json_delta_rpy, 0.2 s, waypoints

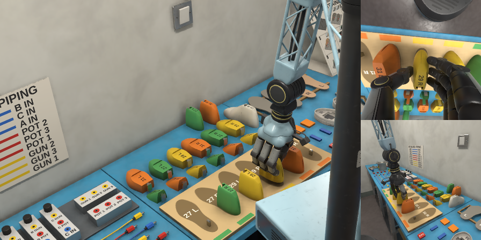R 508 -52 87, 13 6 -99, -29 96 2, 32, tips 0 -28 175, 30 22 177, 0 27 178, -30 26 178. Camera -557 700 1067, 78 -33 -53, -44 -89 -9

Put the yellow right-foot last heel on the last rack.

{"arm": {"position": {"x": 0.4, "y": 0.2, "z": -6.5}, "rotation": {"roll": -0.2, "pitch": -0.1, "yaw": 0.0}, "grip": 0.11, "thumb": {"thumb_x": 0.0, "thumb_y": 21.9, "thumb_z": -8.4}, "index": {"index_x": 0.0, "index_y": -8.0, "index_z": -2.3}, "middle": {"middle_x": 0.0, "middle_y": -13.5, "middle_z": -3.9}, "ring": {"ring_x": 0.0, "ring_y": -13.9, "ring_z": -4.1}}}
